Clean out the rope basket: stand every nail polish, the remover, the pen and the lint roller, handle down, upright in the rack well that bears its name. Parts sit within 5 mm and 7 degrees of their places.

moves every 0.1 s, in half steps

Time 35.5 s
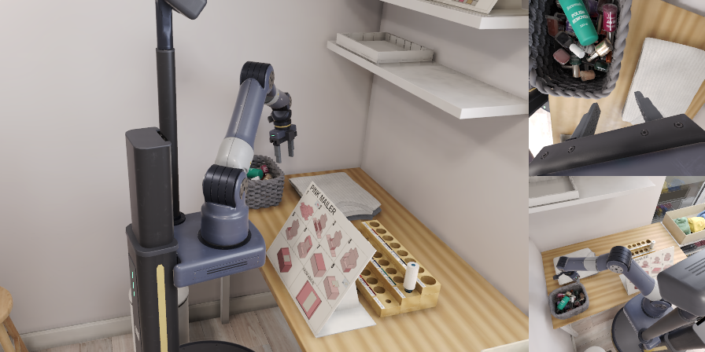C526 R530713725514599497567493574064e500614657

R433520550503492495500
R431522549502492493505
R430522545502492493500
R427522542503492495500
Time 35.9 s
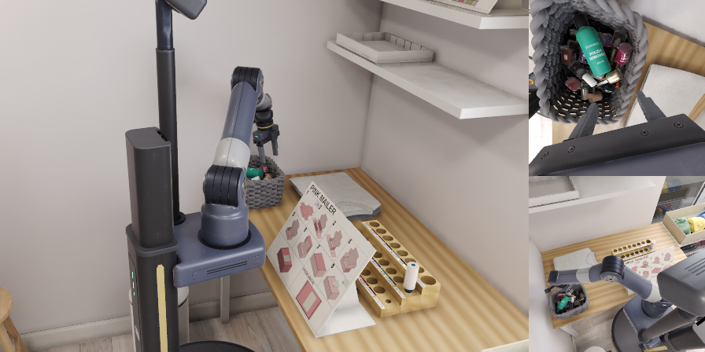C526 R515718737518598499562489578069e492620664

R426522538503494495500
R425522536503494495500
R427520529503494497500
R440518521503494497500
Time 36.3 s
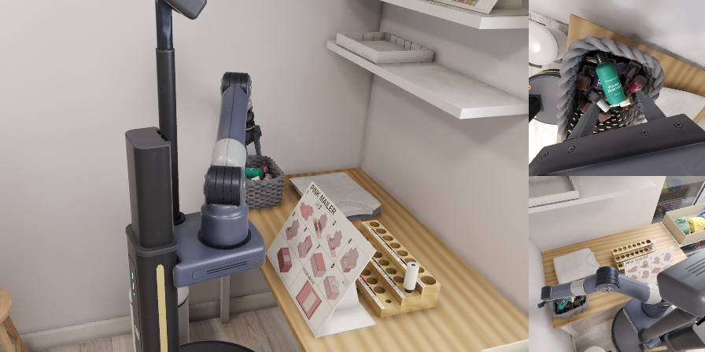C526 R498723745522598501558486581069e483626669

R458512514503496497503
R473506508
R488502501500498500496
R498500499
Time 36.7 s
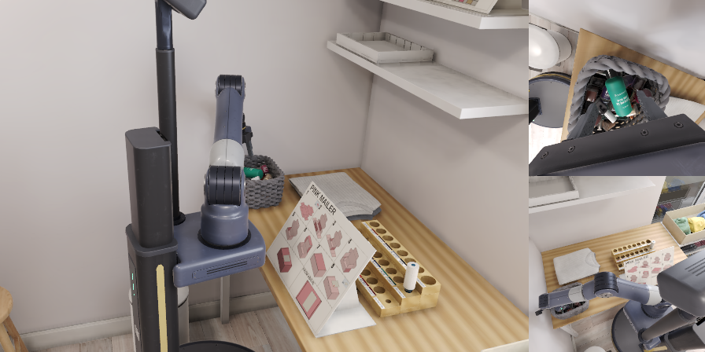C526 R492725747523597503556484582068e480628671

hold
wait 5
R501498496
hold
hold
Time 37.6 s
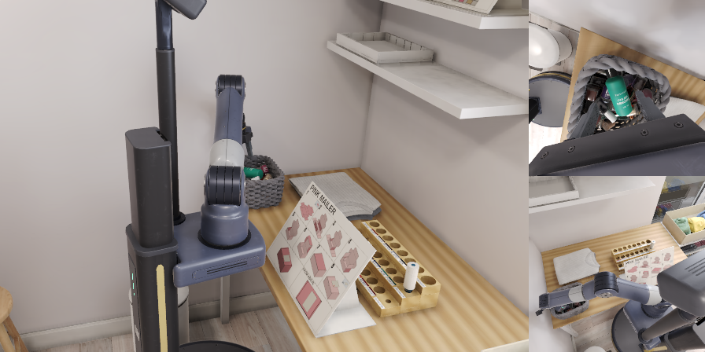C526 R492725747523597503555485582068e480628671

hold
R501500498
R501504498502500501500
R502506499502500501496
R502508499502500501500
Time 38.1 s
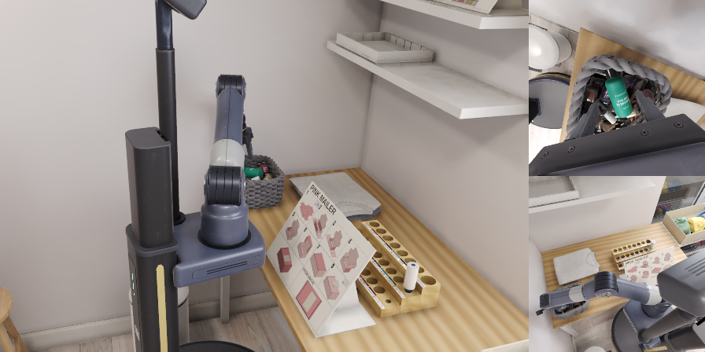C526 R492727747523597504555484582064e480628671

R502510499
R503510497501500502500
R503510497501500504496
R502510499
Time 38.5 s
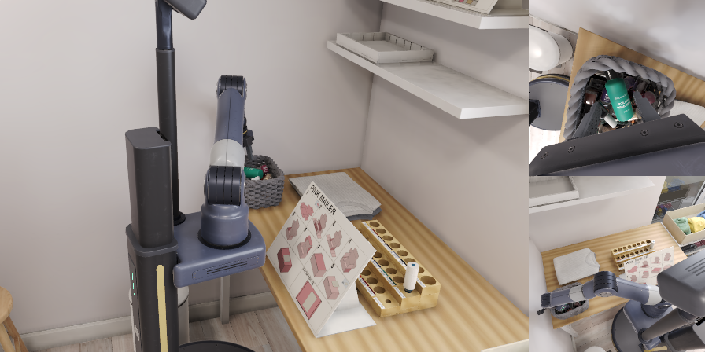C526 R493729747521598504556485582060e481629671

R502508499502500501500
R502508499502500501500
R501508498502500501500
R501510498
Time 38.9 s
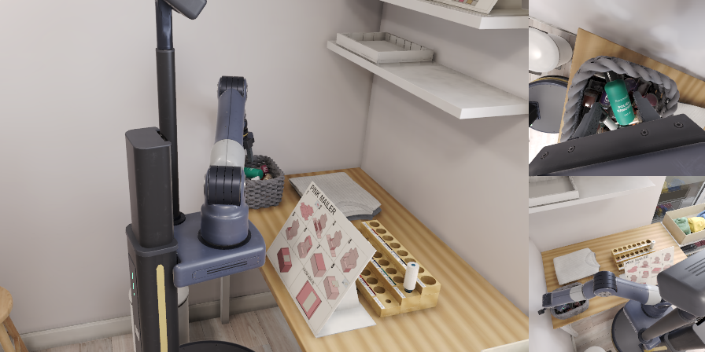C526 R493732747520598506556484581060e481629671

R502510499501500502496
R502510499501498504500
R502508499
R503508497502500501500
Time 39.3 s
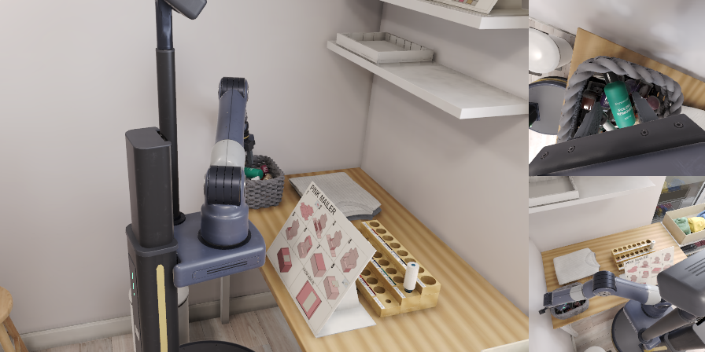C526 R493734747518598506555484582056e482630672

R501510498
R501510498
R502510499501500502500
R504510499
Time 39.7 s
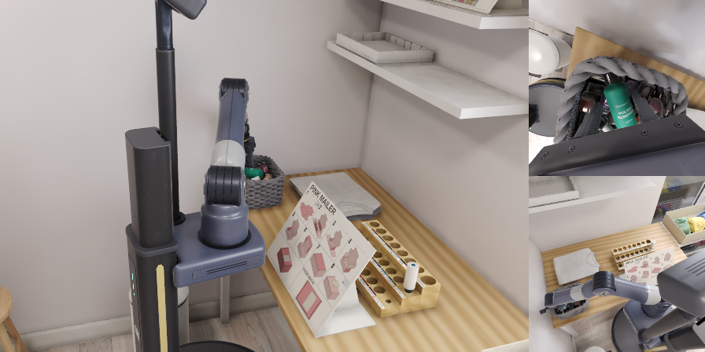C526 R494736747517598507556484581056e482631673

R504510499
R502510499
R502508499
R502508499
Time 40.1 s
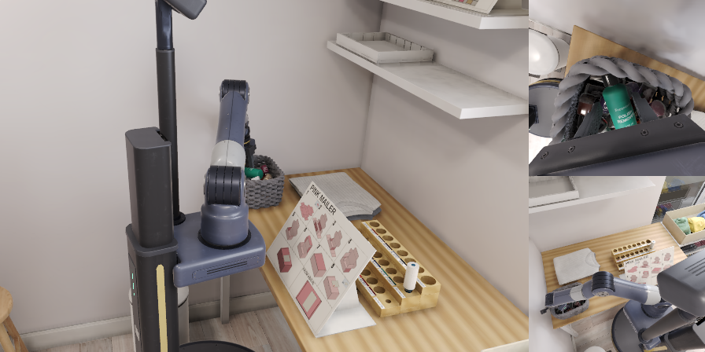C526 R494739748517598507556484581056e483633674

R502510499
R502510499
R504508499
R504508499
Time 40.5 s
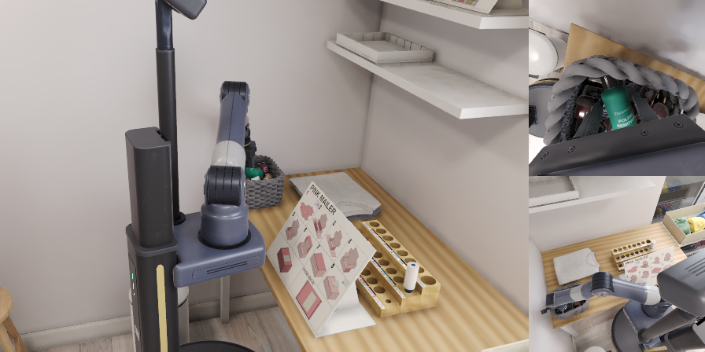C526 R495741748517598507556484581056e483634674

R502508499
R499506498
R501504498
hold
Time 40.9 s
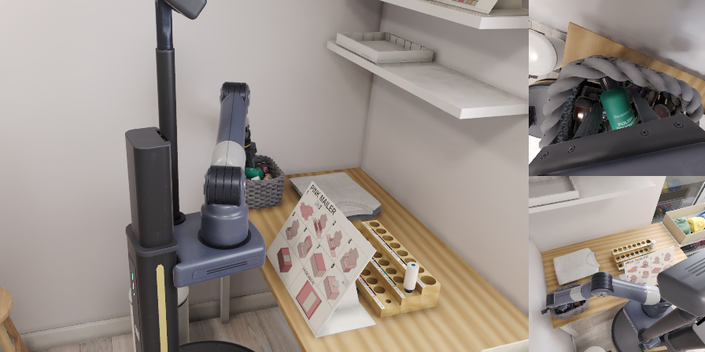C526 R495743748517598507556484581056e483635675

R499502498
R499502498
hold
hold
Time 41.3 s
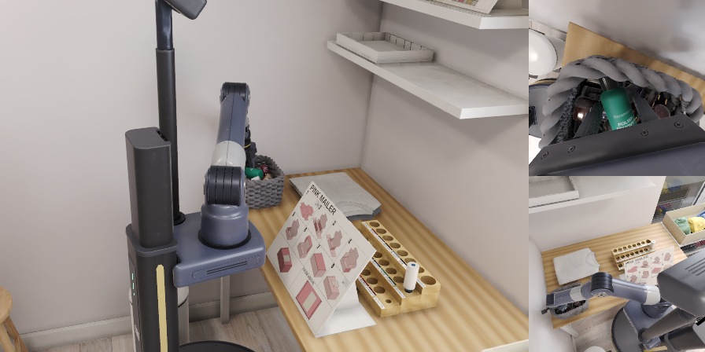C526 R495743748517598507556484581056e483635675

R499502498502500499493
hold
hold
R499502498501500502493
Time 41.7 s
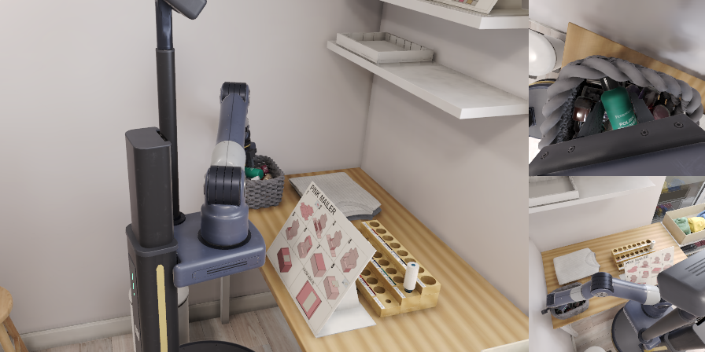C526 R495743748517598508556484581045e483635675

hold
R501502496500500500493
hold
hold
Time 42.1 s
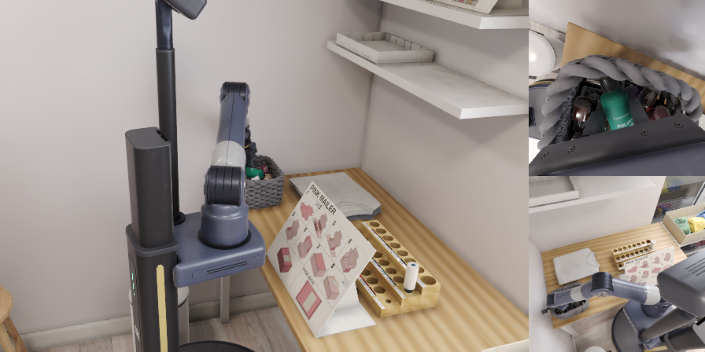C526 R495743748517598508556483581040e483635675

hold
R499502496499500502493
R499502496499500502504
hold
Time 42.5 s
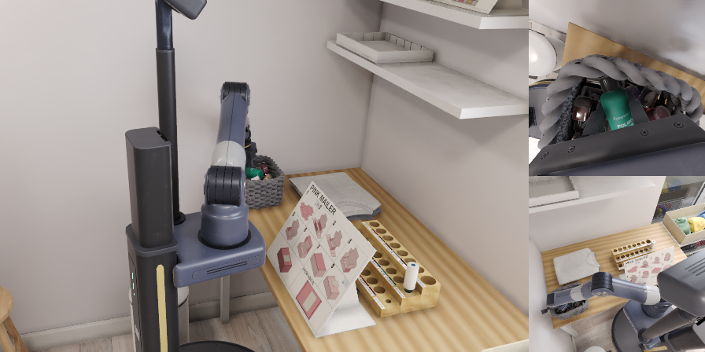C526 R495743748517598508556484581039e483635675

R499502498500500500500
hold
hold
R499500496
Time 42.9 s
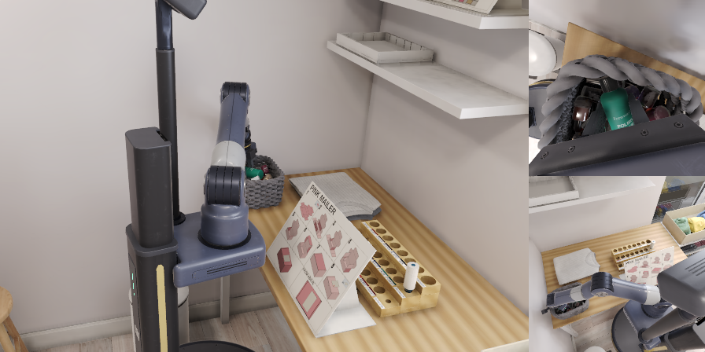C526 R495743748517598508556484581039e483635675

R501496496
R501488496
R503480497
R505472495
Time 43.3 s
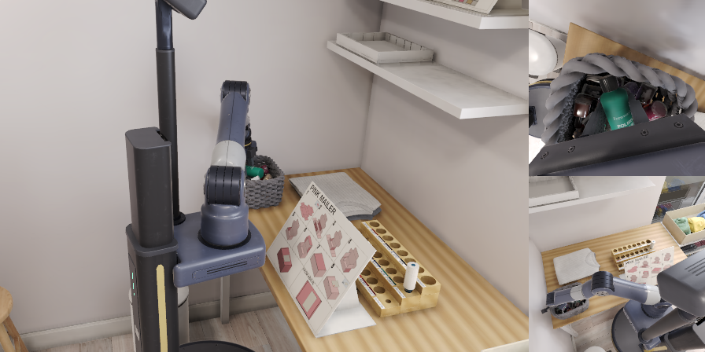C526 R496740748517598508556484581039e484634674

R507468494
R508462491
R510458491
R511452488
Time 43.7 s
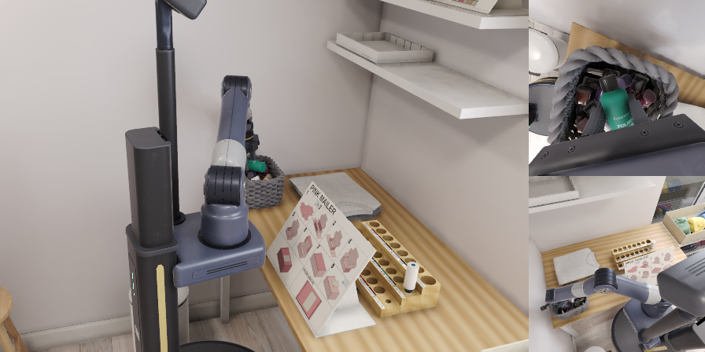C526 R498732746517598508556484581039e484628671

R511448488
R517446487499498498500
R525448487497496497500
R539454483496494495500
